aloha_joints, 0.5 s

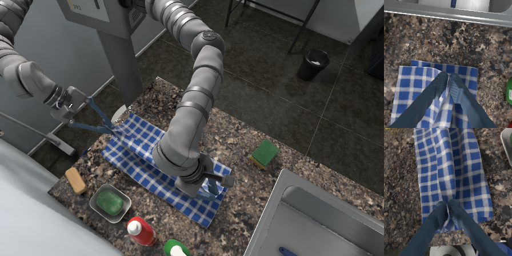R joints 81 -11 -73 62 -111 83 -28, 504 303 127, -12 60 -79, 94 -20 -29, 2. L joints 97 60 -95 58 -149 113 37, 579 687 122, -1 42 -91, 97 -20 -11, 2. Camera 744 660 774, -46 -14 -87, -36 93 4
[1.699, 1.039, -1.664, 1.010, -2.607, 1.976, 0.644, 0.01, 1.417, -0.188, -1.267, 1.085, -1.934, 1.445, -0.493, 0.01]

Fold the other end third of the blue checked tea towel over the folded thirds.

[1.530, 0.845, -1.697, 0.780, -2.540, 1.713, 0.812, 0.00, 1.337, -0.280, -1.298, 0.720, -1.873, 1.413, -0.796, 0.00]
